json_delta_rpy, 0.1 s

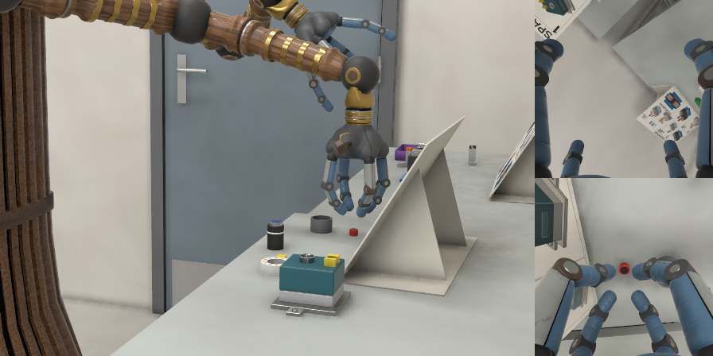R 753 69 916, 0 0 -100, -59 81 0, 38, tips 0 -29 179, 29 0 179, 0 29 179, -29 0 179. L 707 302 1189, 77 7 -64, -64 -3 -77, 195, tips 0 110 179, 110 0 179, 0 -110 179, -110 0 179. Camera 1080 -1786 1341, -27 94 -19, 96 28 2

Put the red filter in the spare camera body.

{"right": {"position": {"x": -0.4, "y": 0.3, "z": -8.1}, "rotation": {"roll": 0.0, "pitch": -0.4, "yaw": 0.0}}}
